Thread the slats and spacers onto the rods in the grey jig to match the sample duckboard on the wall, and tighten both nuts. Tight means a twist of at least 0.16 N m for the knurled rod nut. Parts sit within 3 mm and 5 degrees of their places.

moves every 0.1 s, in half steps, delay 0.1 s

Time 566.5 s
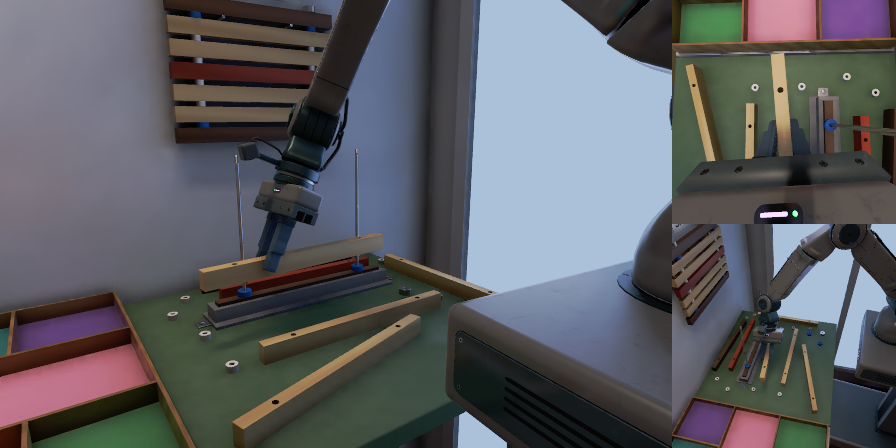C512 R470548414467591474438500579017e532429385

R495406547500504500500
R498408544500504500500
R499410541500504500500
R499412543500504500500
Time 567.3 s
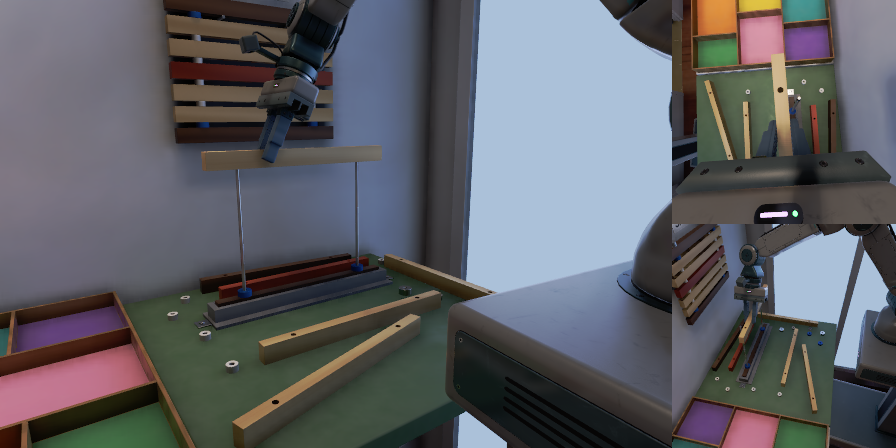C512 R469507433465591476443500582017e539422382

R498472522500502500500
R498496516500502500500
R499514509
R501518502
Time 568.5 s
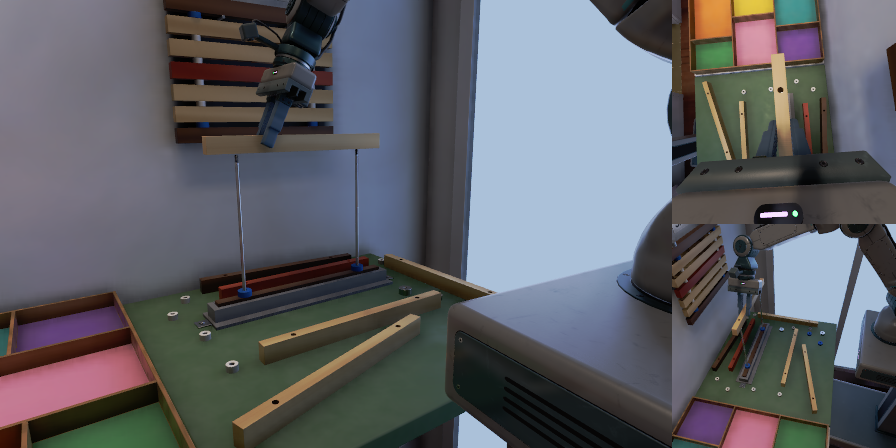C512 R468508437465591476444500583017e538425384

R501508502
R501506502
hold
hold
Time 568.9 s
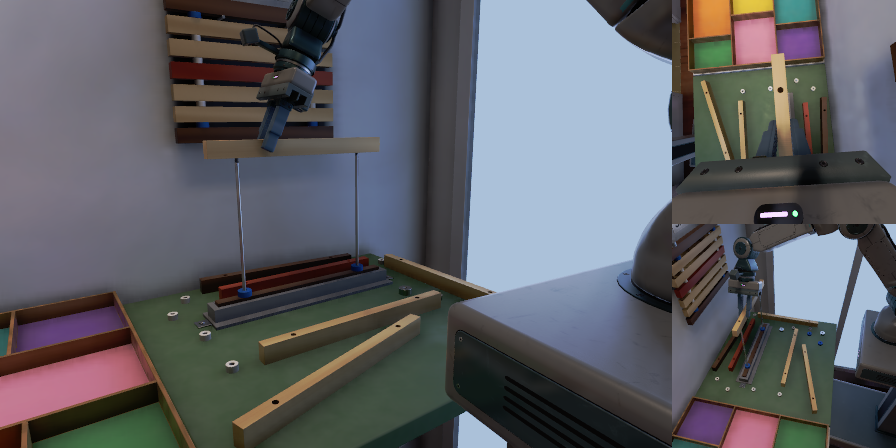C512 R468510437465591476444500583017e537425384

hold
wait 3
R502520499
R502542499
R502560499
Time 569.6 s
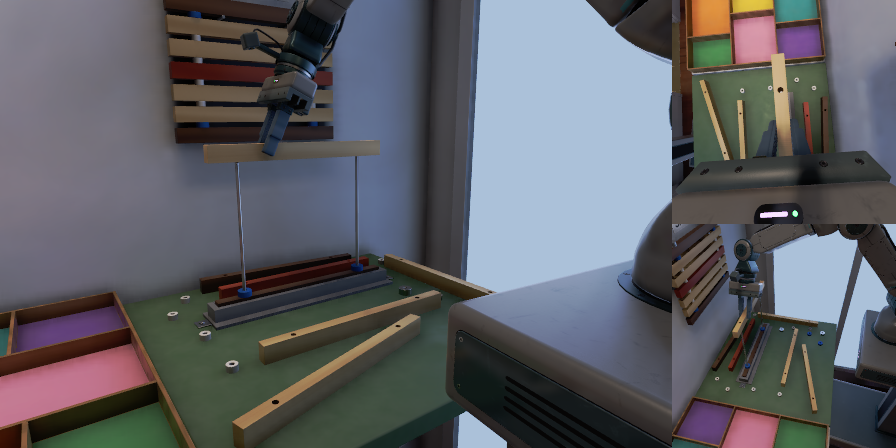C512 R468516437465591476444500583017e536426385

R502568499
R502572499
R500574500
R498574501
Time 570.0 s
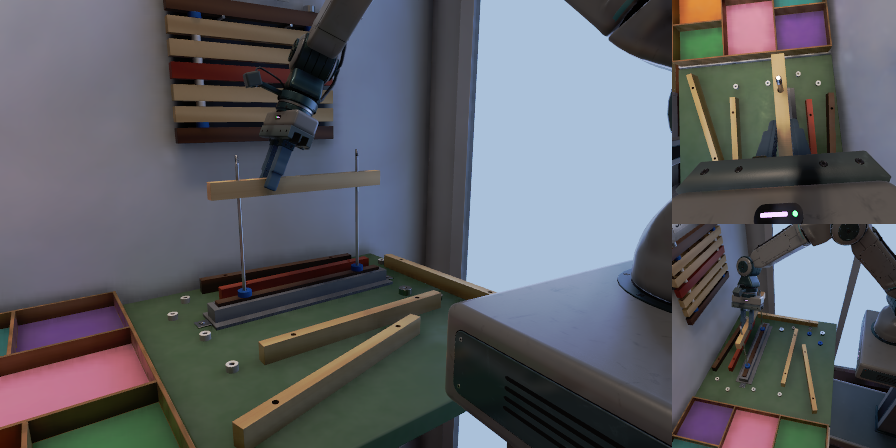C512 R468532437465591476444500583017e533431389

R499576503
R501576502
R501576502
R503576501
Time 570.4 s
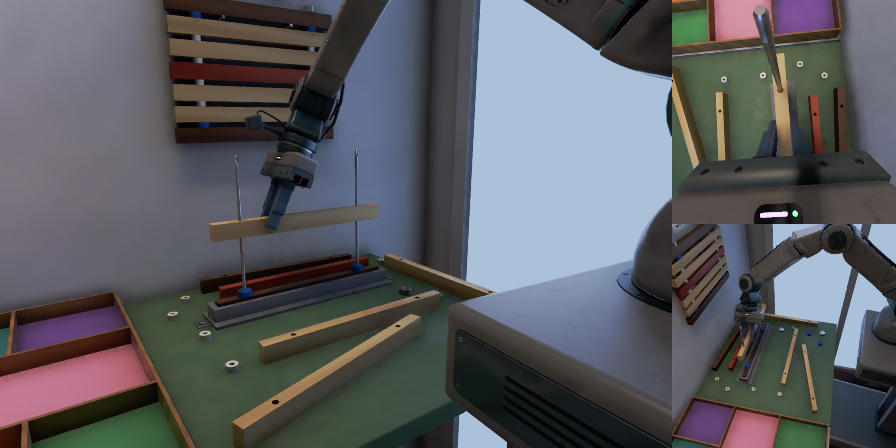C512 R468547437465591476444500583017e530439395

R502576499
R500570500
R500560500
R502542499
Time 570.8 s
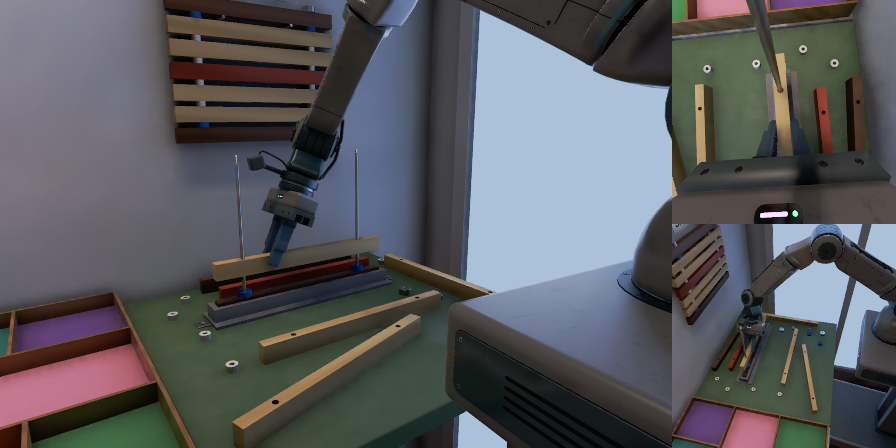C512 R468562437465591476444500583017e527448400

R501526497
R501512497
hold
R500500500
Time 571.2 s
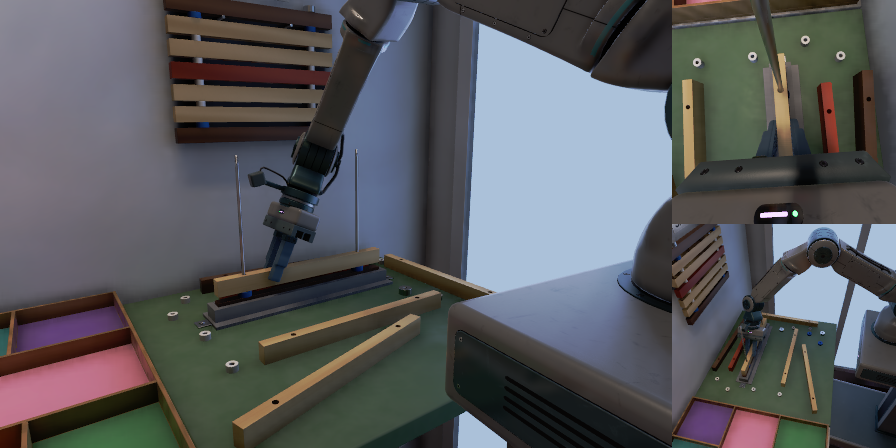C512 R468566437465591477444500583017e526449401

hold
R500500500500500500521
hold
hold
hold
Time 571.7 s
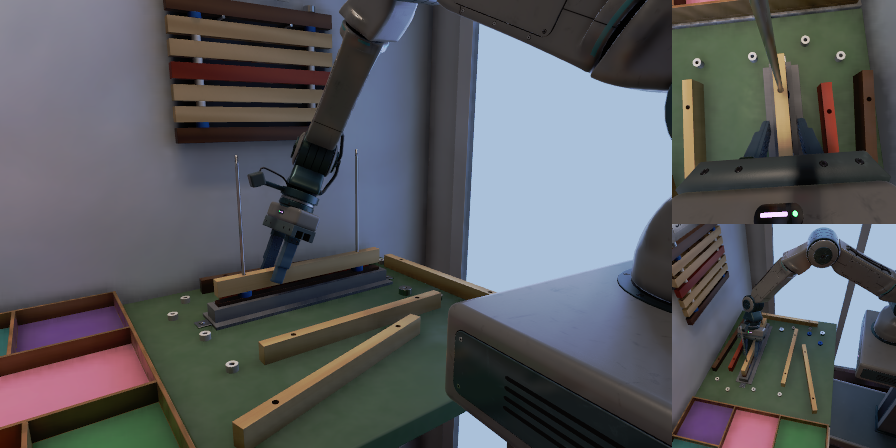C512 R468566437465591477444500583038e526450401

R500496500
R501478502
R498458505500502500500
R485438517497508503500
R469432531495514508500
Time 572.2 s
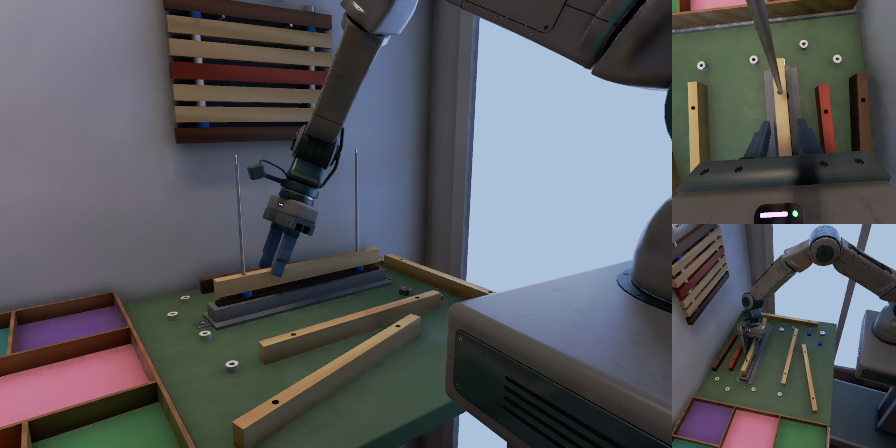C512 R467560438464591477445500584038e527446399

R454452537494522511500
R441480529494526513500
R423508517493528516500
R412528506493530516500
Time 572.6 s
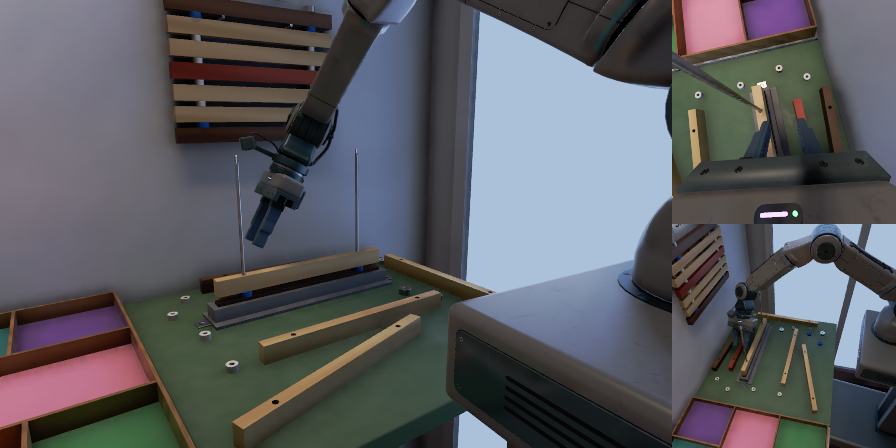C512 R456551445453586480460500592038e526449401

R406542500496532517500
R402548497496532519500
R411544498498528516500
R425538499499524513500
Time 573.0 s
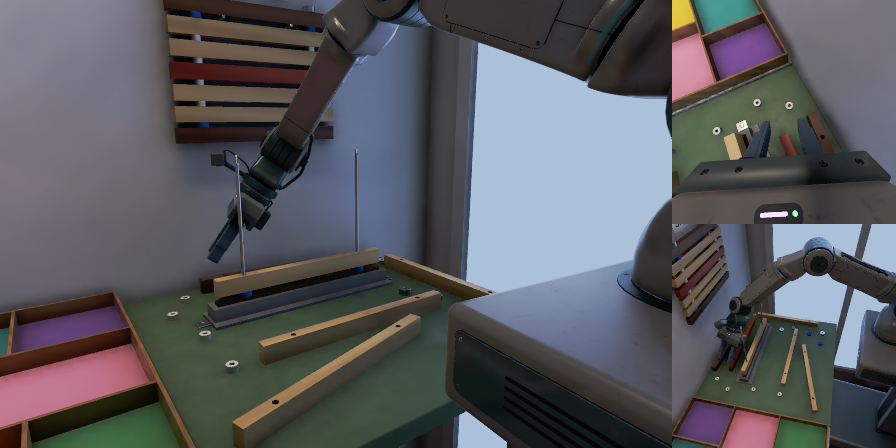C512 R434561445438578490484501599038e520461402

R445528497500518511500
R467518498501512508500
R485508501
hold
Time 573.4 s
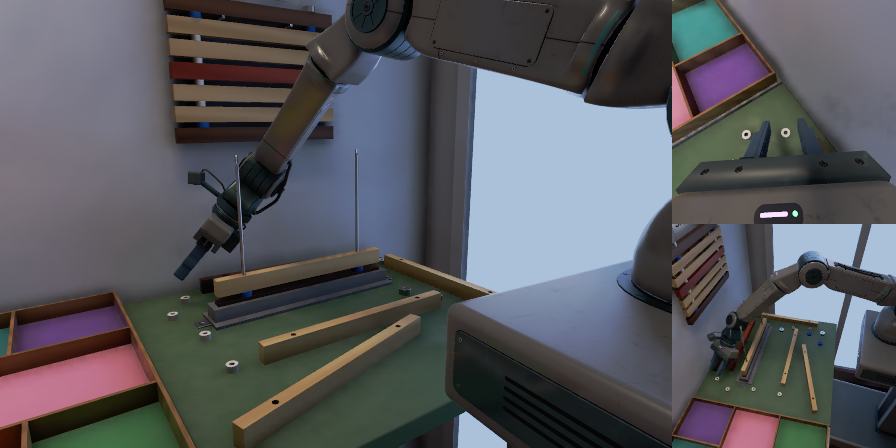C512 R425565445433575496493500600038e517466402

R500500500
hold
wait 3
R500514500
R499530498
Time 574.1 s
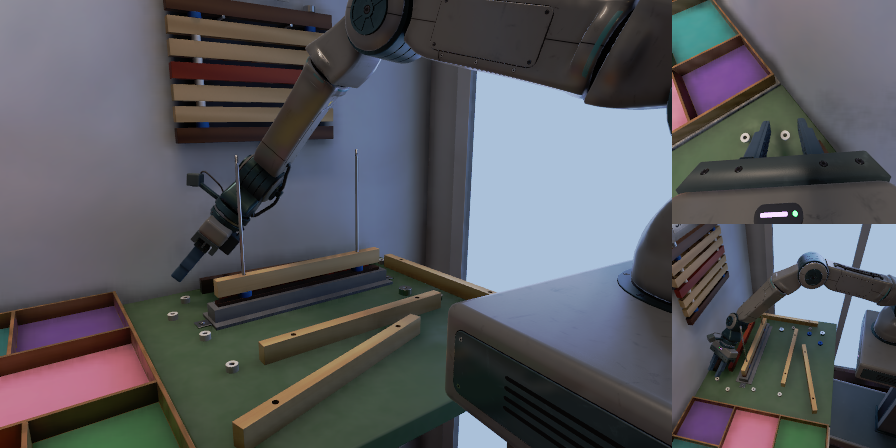C512 R425566445433574496493500600038e517467403

R497536499e492526501
R498534501
R499528498
R502524499
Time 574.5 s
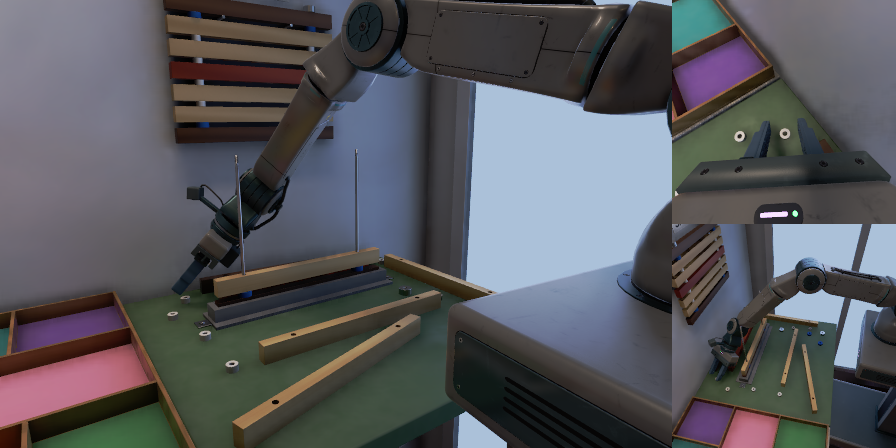C512 R425574445433575496493500600038e516473403

R501518502
R501512502
R502508499
R502504499
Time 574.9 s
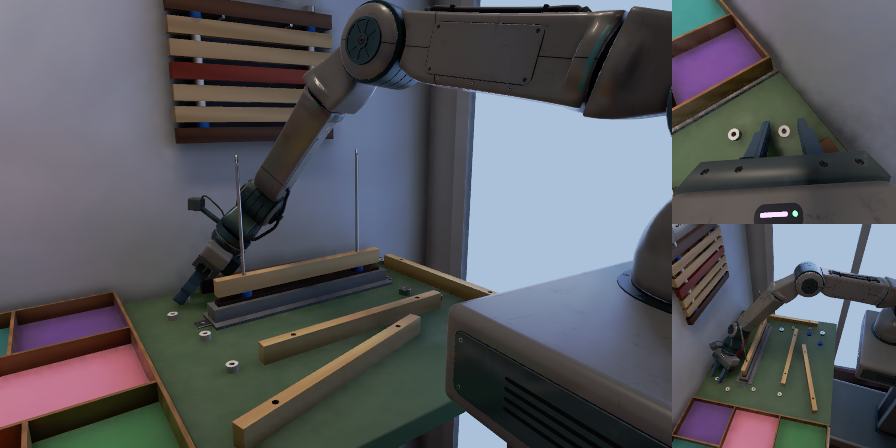C512 R425577445433574496493500600038e516475404

hold
R500500500
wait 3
R500500500
hold
hold
R500500500500500500473
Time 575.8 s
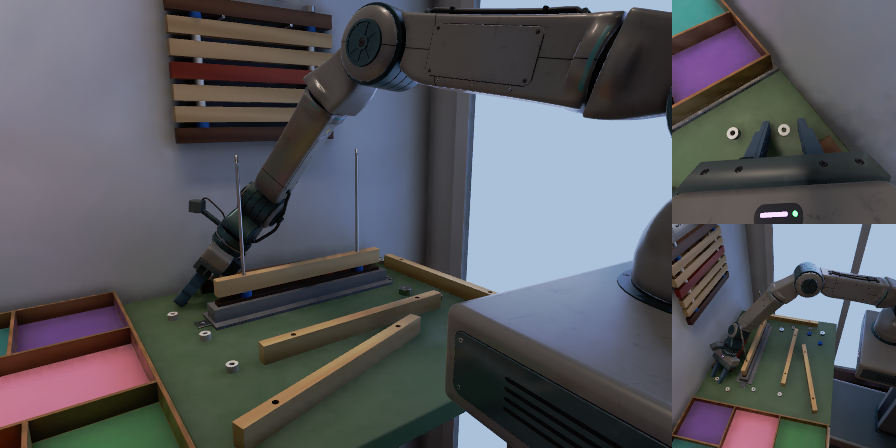C512 R425577445433574496493500600038e516475404

hold
hold
hold
R500488500
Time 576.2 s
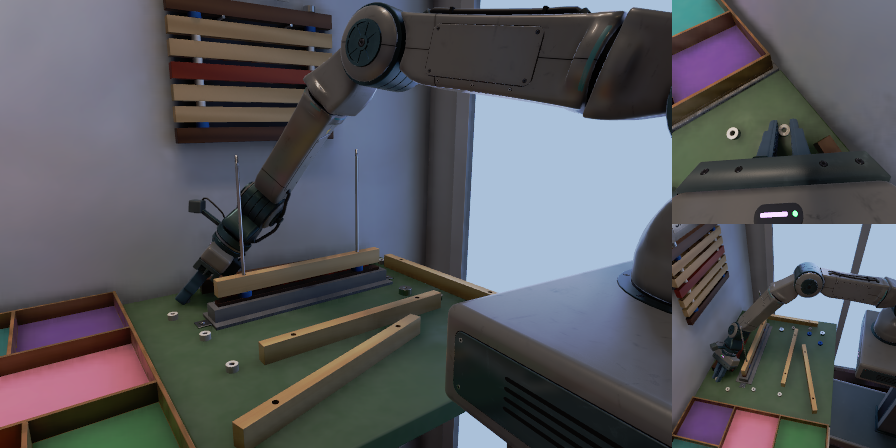C512 R425577445433574496493500600016e516475404

R500470500
R505446502
R516424507500496500500
R525412516500494500500
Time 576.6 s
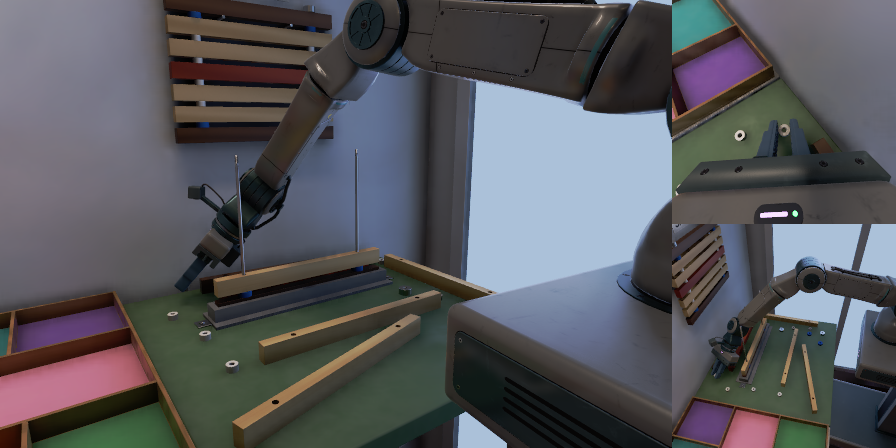C512 R427564446433574495492499600016e518467403

R534410521499492498500
R537410522497490499500
R540410519498490501500
R541408512500490500500
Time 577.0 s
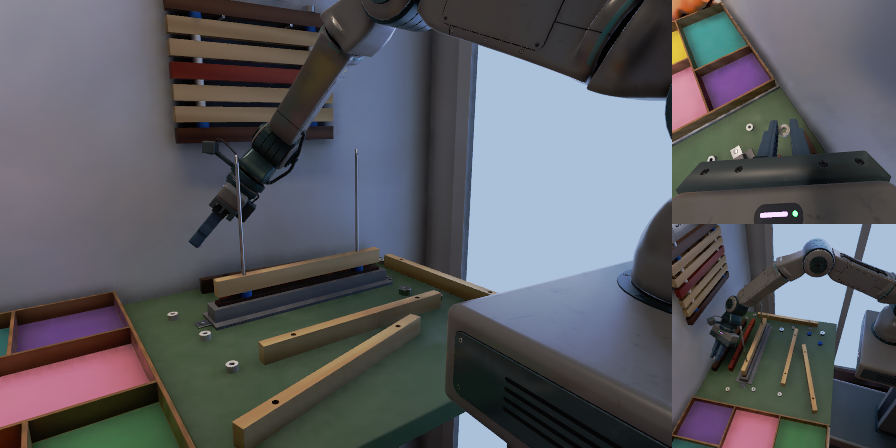C512 R435544450434574490485500599016e524454402

R543406501500488500500
R545408485500488500500
R547412471500490500500
R544414457499490498500
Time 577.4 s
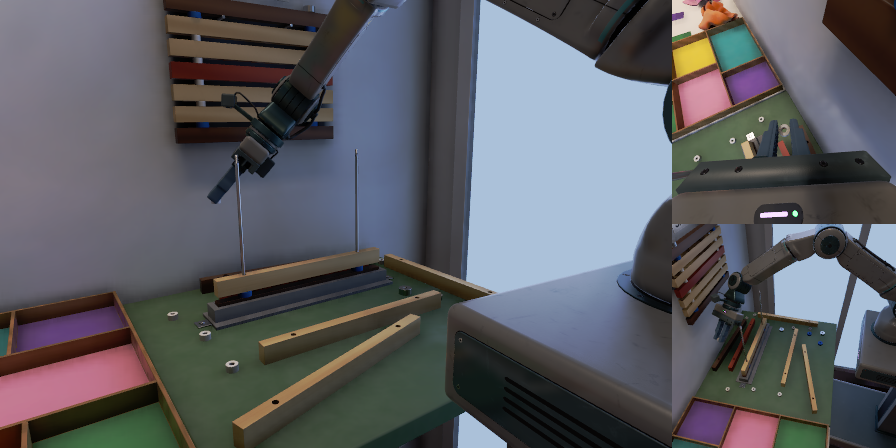C512 R445524446435574485478499597016e533439397

R538420449499490498500
R535424446500490500500
R536428448498490501500
R532442455498490501500
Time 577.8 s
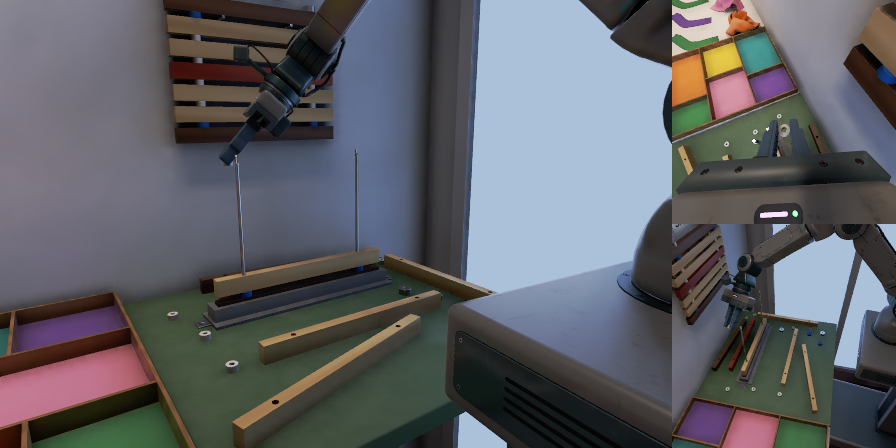C512 R452510436436574481472500596016e541425387

R525464465499492498500
R514488475
R508508486500498500500
R502516495
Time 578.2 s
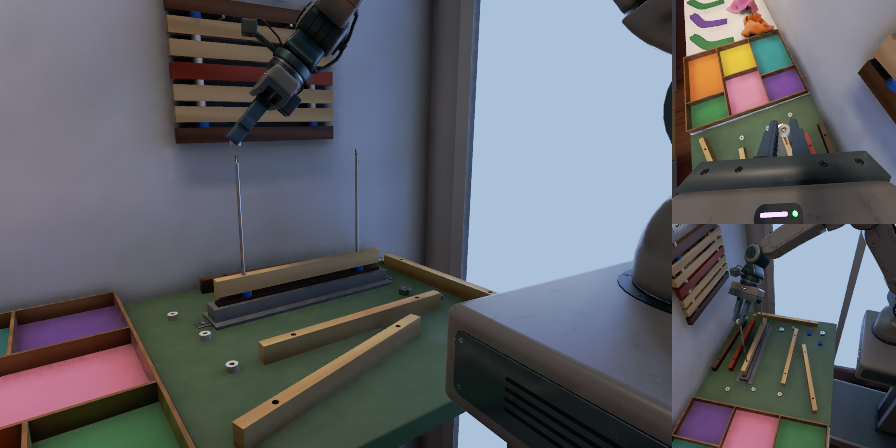C512 R456506430437575479468500595016e545421383

hold
hold
hold
hold
R501500502
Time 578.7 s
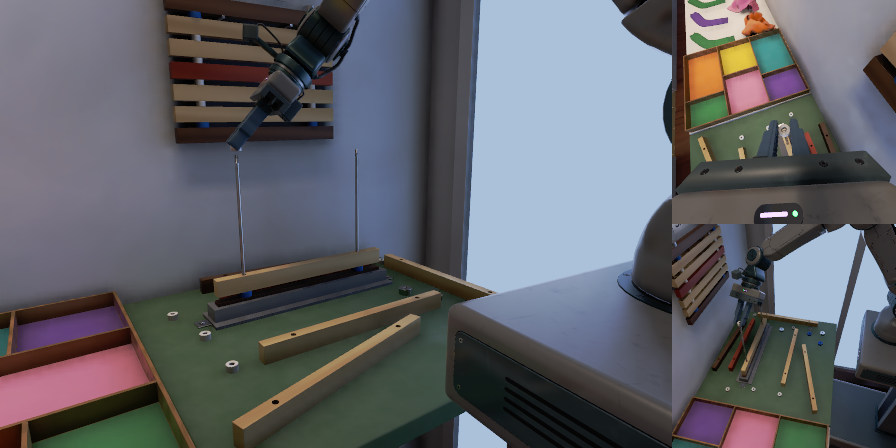C512 R456507430437574479468500595016e544421384

hold
R501500502
R501500502
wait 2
R502502499
R501506497
R501508497
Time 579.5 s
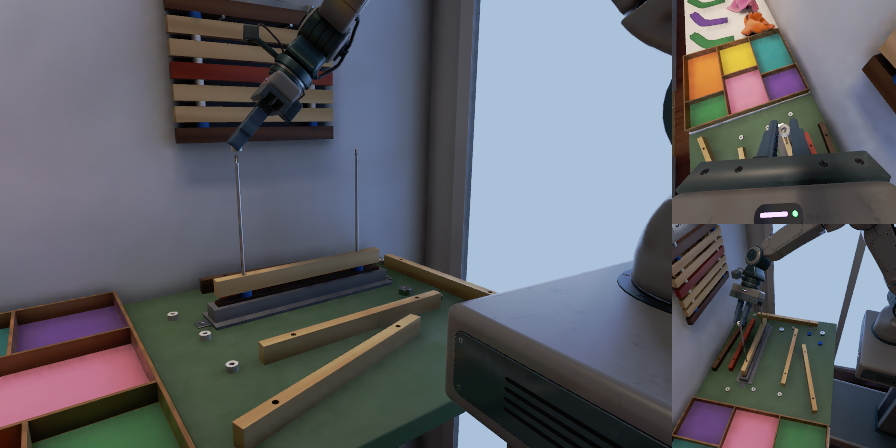C512 R457508431437574479468500595016e544421384

R500508500
R500508500
R500508500
R501508502
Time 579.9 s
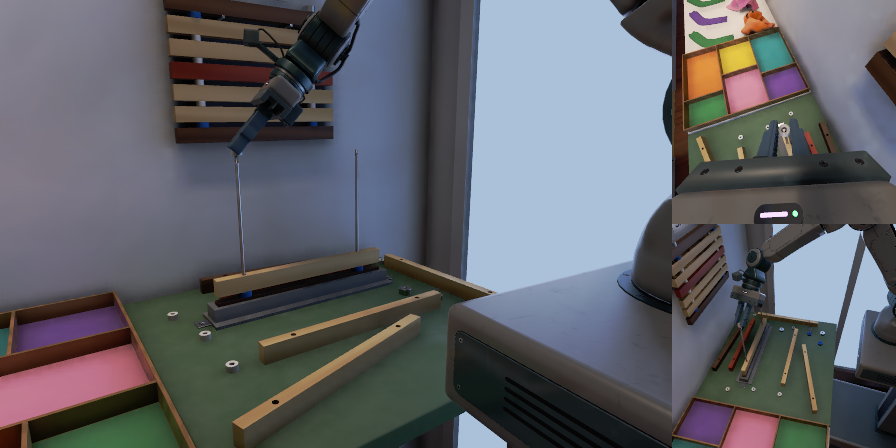C512 R456509430436574479468500595016e544422385

R501504502
hold
hold
hold
hold
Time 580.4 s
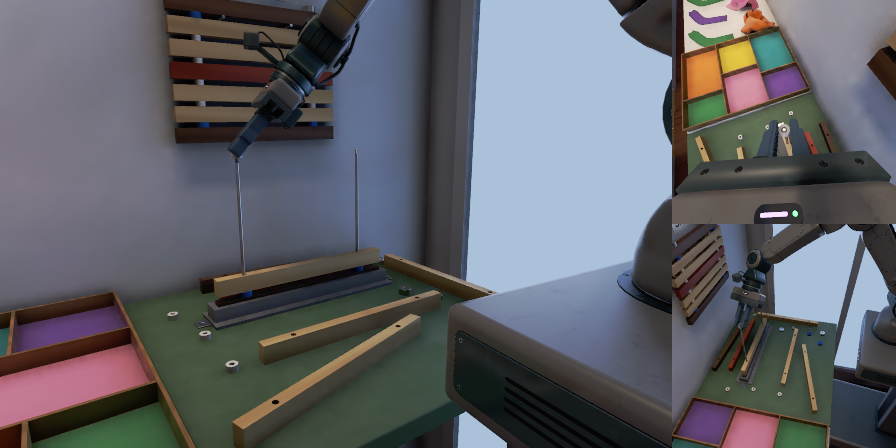C512 R456510430437574479468500595016e544422385

hold
R501516502e490506502
R501536502
R500560500
R500576500
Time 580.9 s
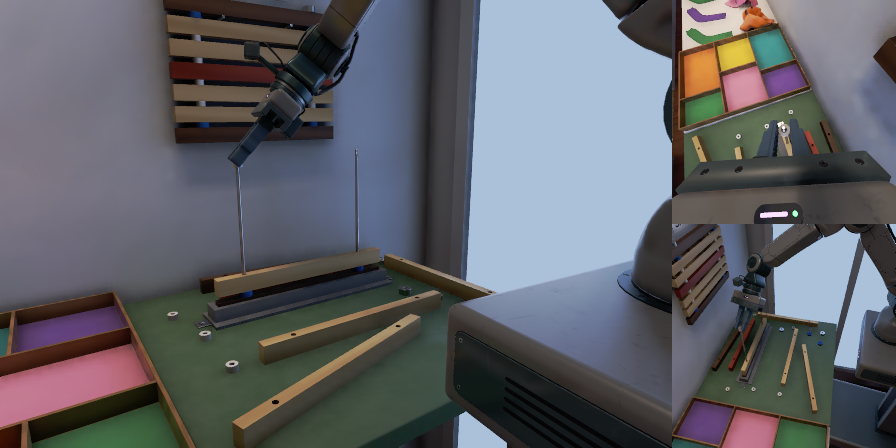C512 R456517430437574479468500595016e542424387

R500586500
R499586503
R497586499
R499586498
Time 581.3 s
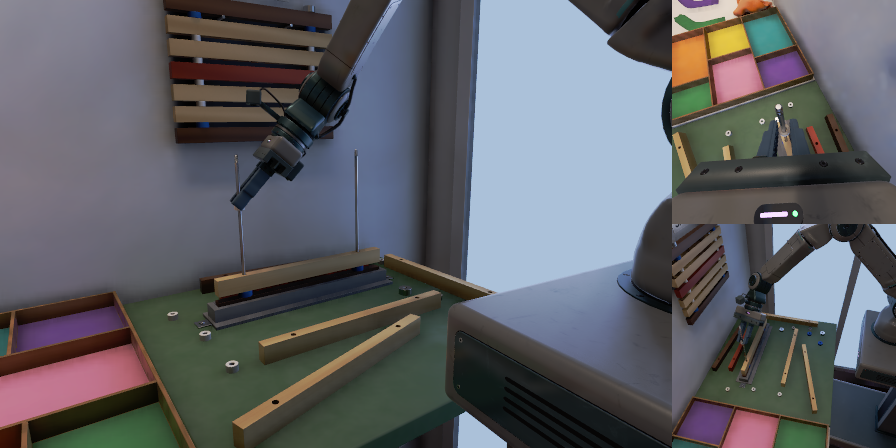C512 R456539430437574479468500595016e538433395

R500584500
R503578501
R502566499
R504554499
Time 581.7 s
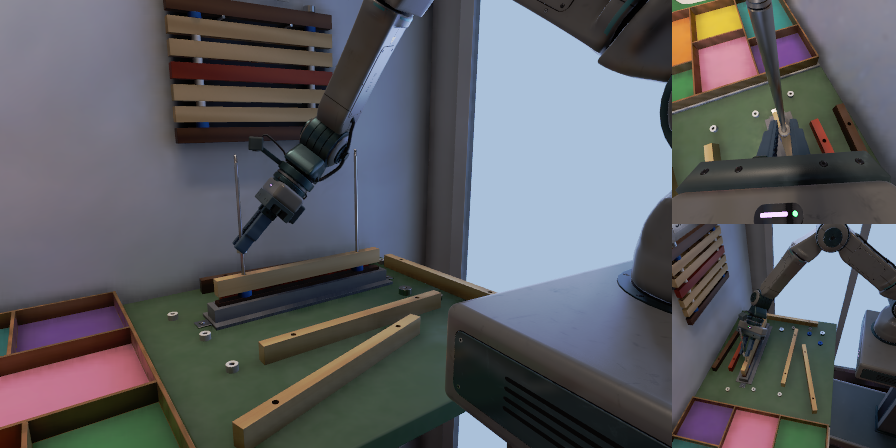C512 R456553430437574479468500595016e535442402

R502538499
R502524499
R500510500
hold
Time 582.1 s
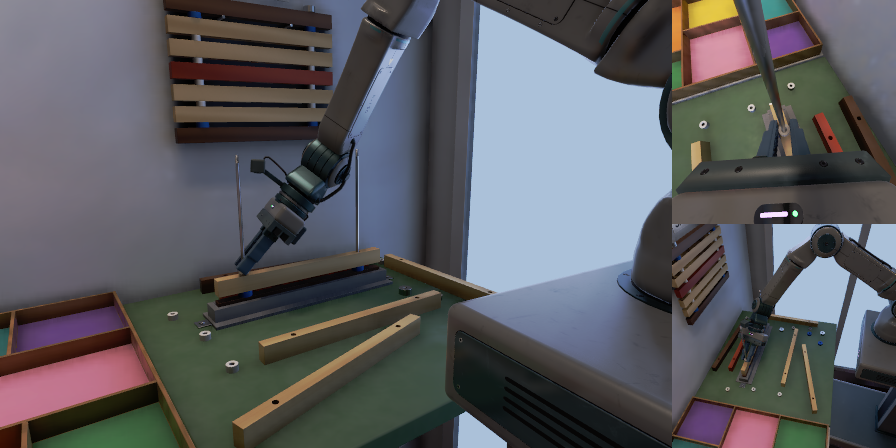C512 R456559430437574479468500595016e534446405

hold
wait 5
R499500498500500500522
hold
hold
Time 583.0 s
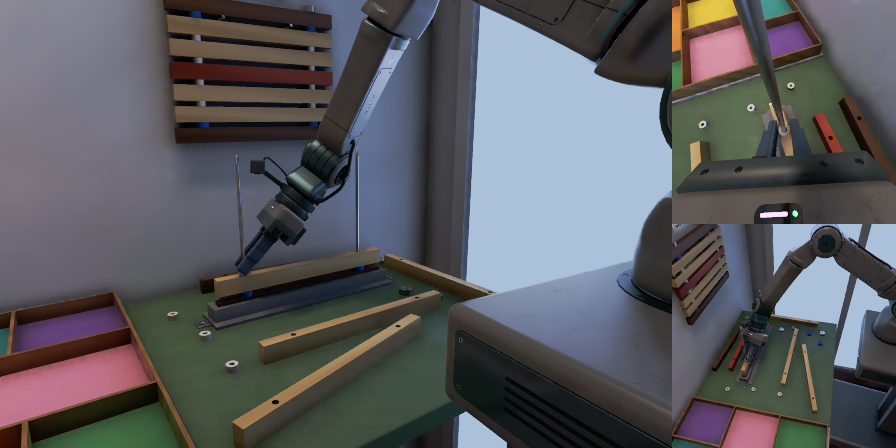C512 R456559430437574479468500595038e534446405

hold
R510492503
R527482509
R543474505
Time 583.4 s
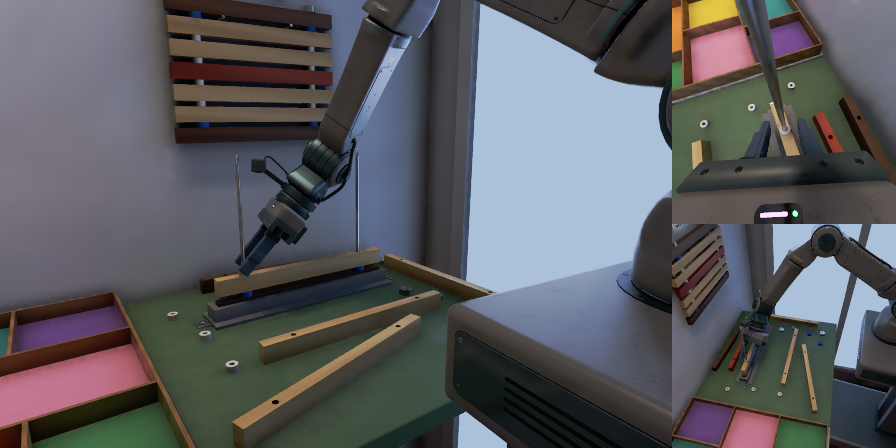C512 R459557431437575479468500595038e536444405

R552474491
R558482478
R566494477500502500500
R577506494498506501500e536480503
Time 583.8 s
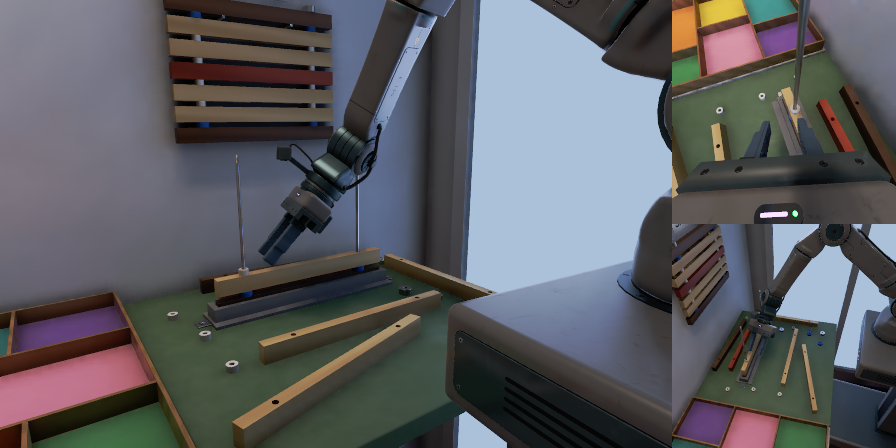C512 R471554428436574480469499595038e544437404

R588514522498508501500e538492515
R593518546499508498500e544502526
R591518559499510498500e545508528
R589516564500510500500e543512528
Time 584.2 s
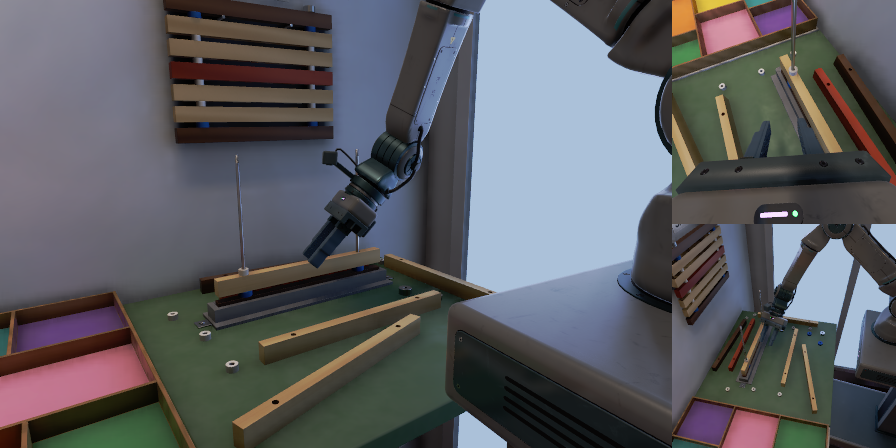C512 R493557437435574484477500597038e553436408

R592516565500510500500e541514529
R594516566500510500500
R592516567500512500500
R590518566500512500500
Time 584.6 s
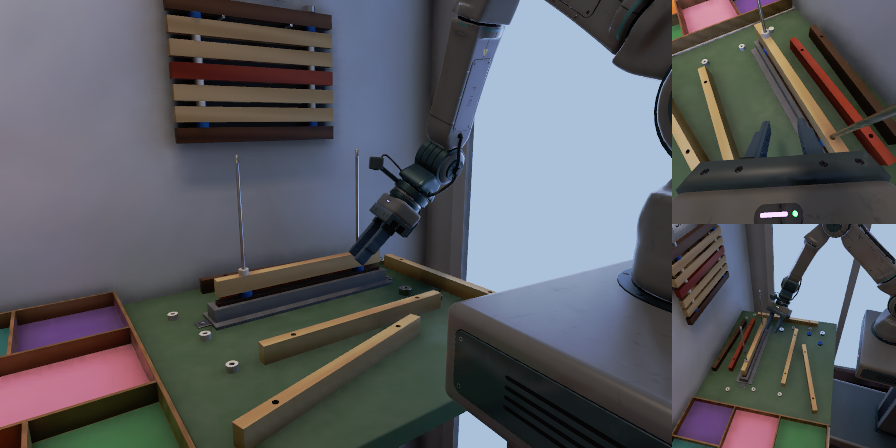C512 R511560450434574489484500599038e563440414

R588520567500510500500
R574518576500510500500
R552516589500510500500
R521514599500508500500
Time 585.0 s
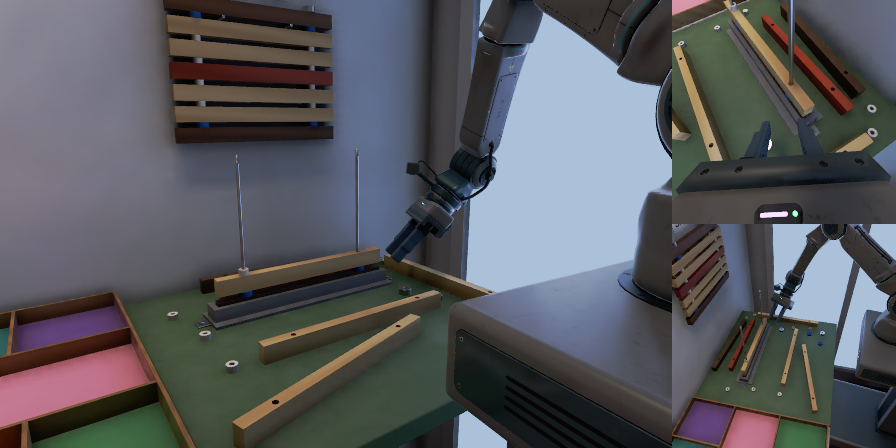C512 R527564467433574494491500600038e570447421

R487510604
R460506601
R442502595502502499500
R438498588
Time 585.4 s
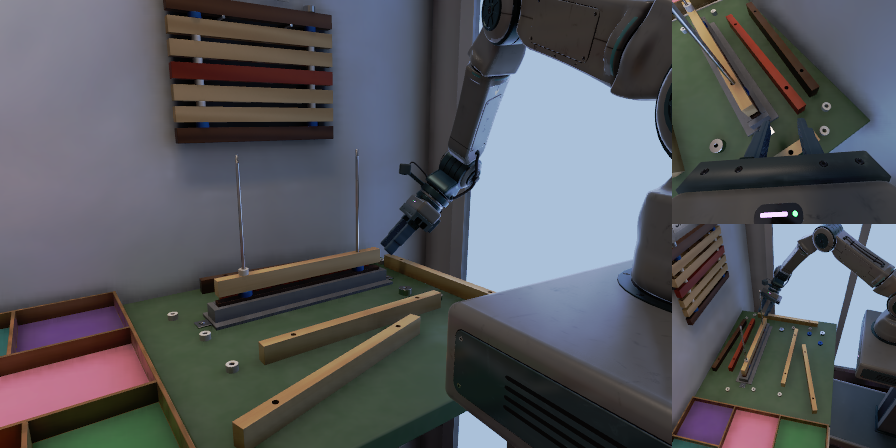C512 R521566489433574495493500600038e566462427

R441498581
R454500563
R468500540
R483498522
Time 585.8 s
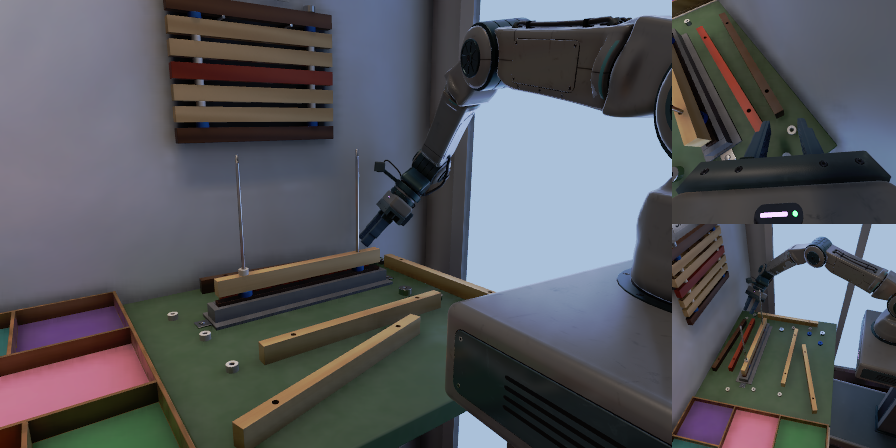C512 R511566503433575495493500600038e561476430

R493498509
R497500503500500500500
hold
hold
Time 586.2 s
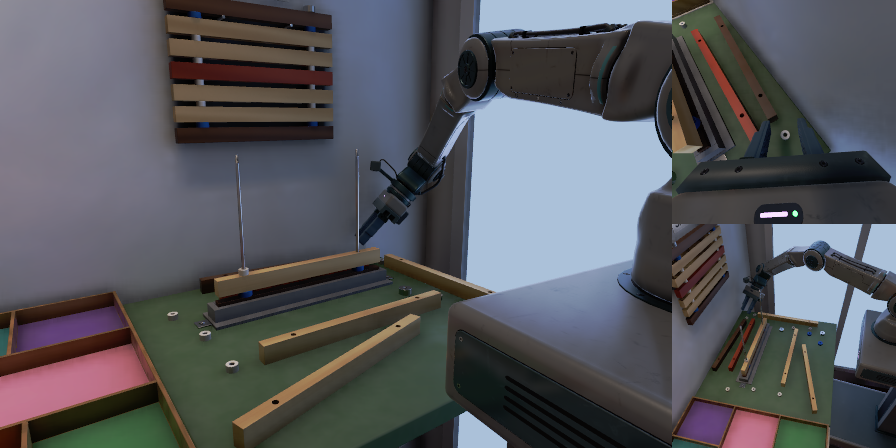C512 R510566504434575495493500600038e561478431

hold
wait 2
R499514498
R499528498
R500534500
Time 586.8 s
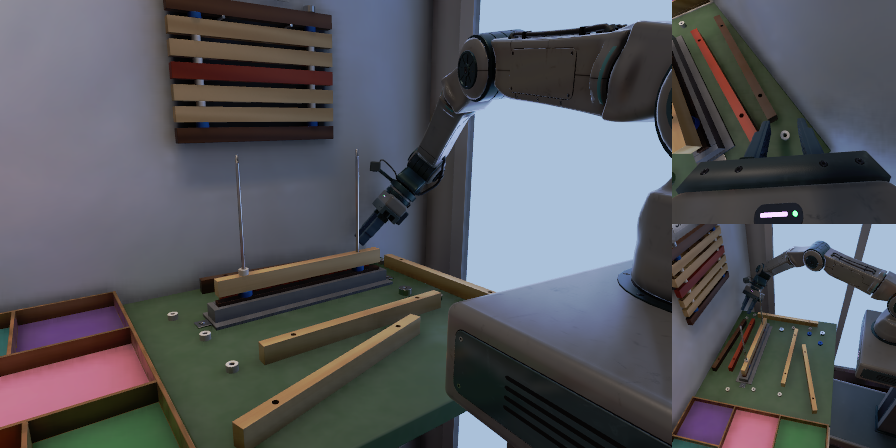C512 R510568504433574495493500600038e561480431

R500532500
R499530498
R500524500
R502518499
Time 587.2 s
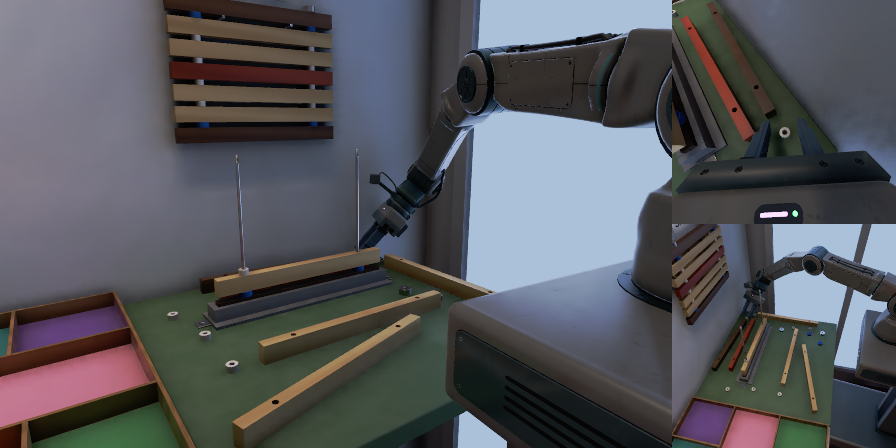C512 R510574504433574495493500600038e561485432

R500512500
R500508500
R500506500
hold
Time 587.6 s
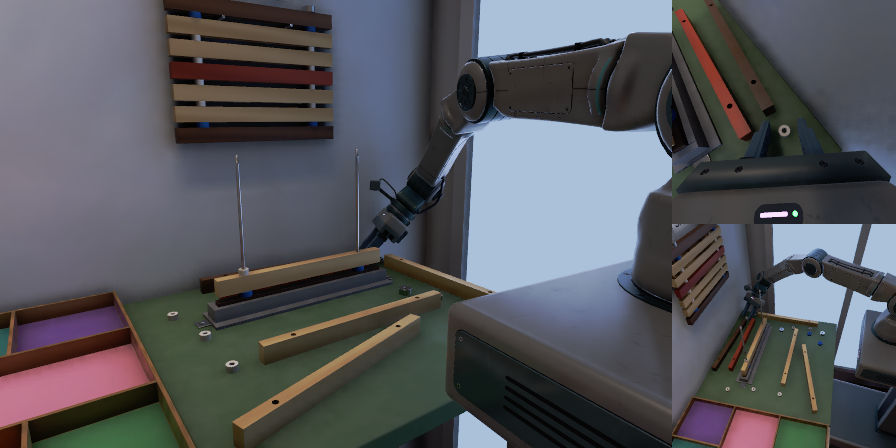C512 R510577504433574495493500600038e561486432

hold
R500500500
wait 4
R500500500500500500474
hold
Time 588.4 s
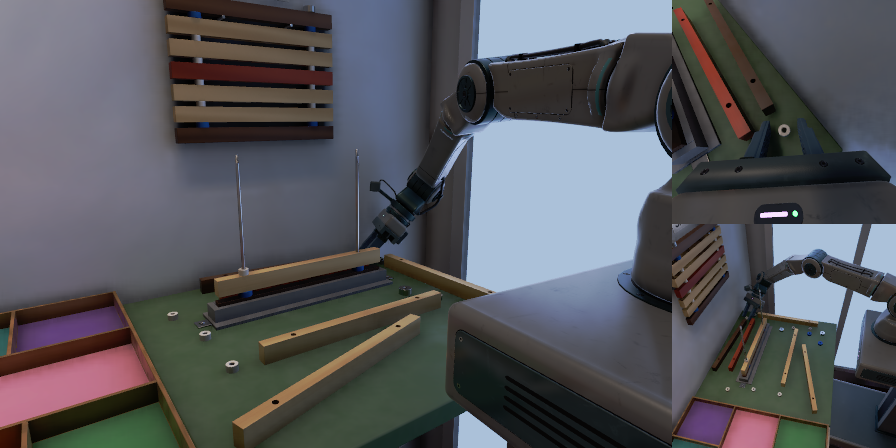C512 R510577504433574496493500600018e561487432

hold
hold
R500490500
R499472498
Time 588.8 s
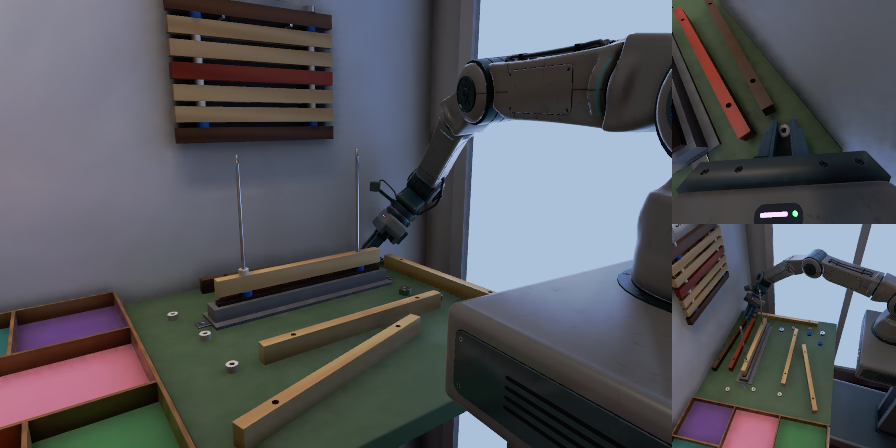C512 R510577504433574495493500600016e561486432

R499446498
R498420501500498500500
R499404498500494500500e492440486
R499400487500490500500
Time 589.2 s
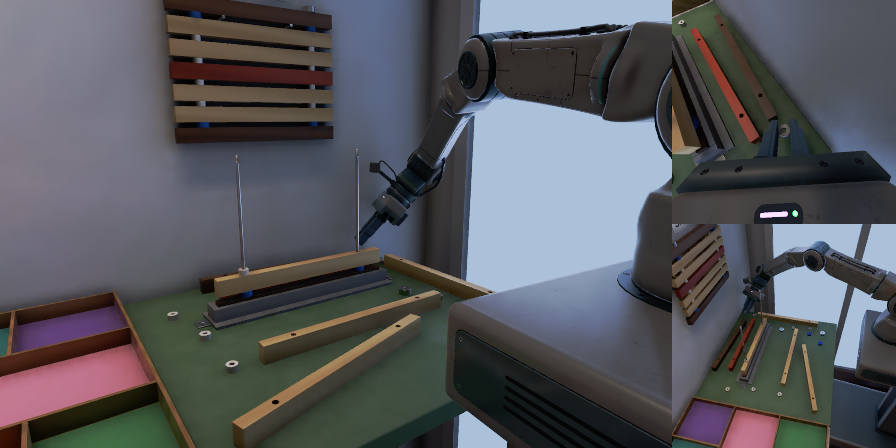C512 R510561504433574495492500600016e560474430

R498402473500490500500
R498408456498490501500
R497412443498488501500
R495416438499488498500
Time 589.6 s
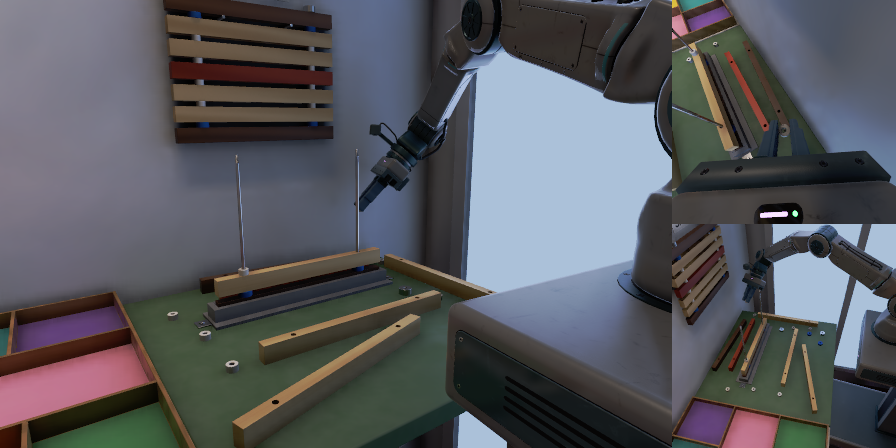C512 R509541495434574489484500599016e560456423

R494418436499490498500
R494420434500490500500
R494420436498490501500
R494418434498488501500
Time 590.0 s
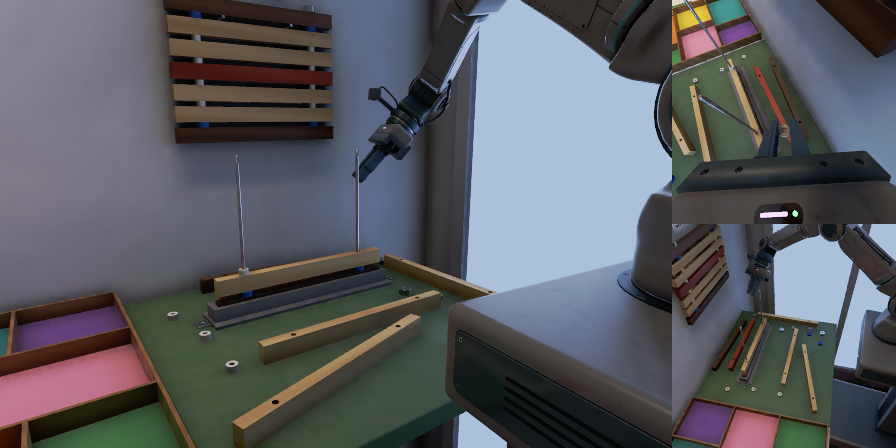C512 R508523481435574485477500597016e560438412

R494420434500488500500
R497424437500490500500
R498440445497492499500
R496460456497494499500
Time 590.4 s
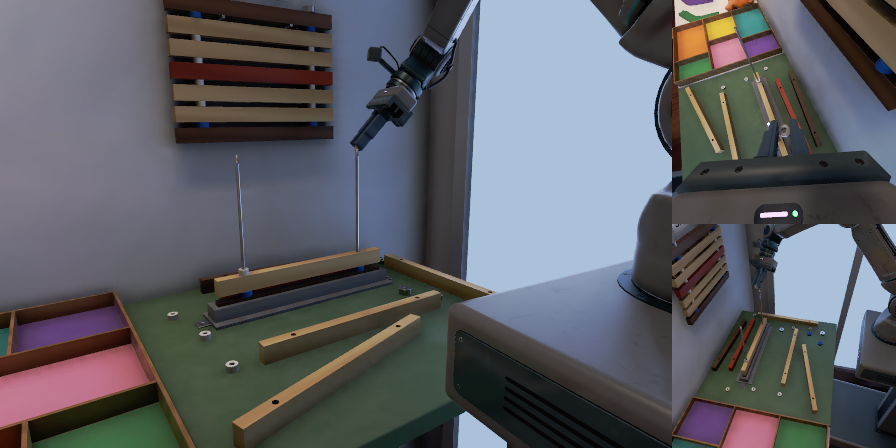C512 R507507467436574480470500595016e562426401

R496486472500494500500
R499508485
R500516496
R500512500
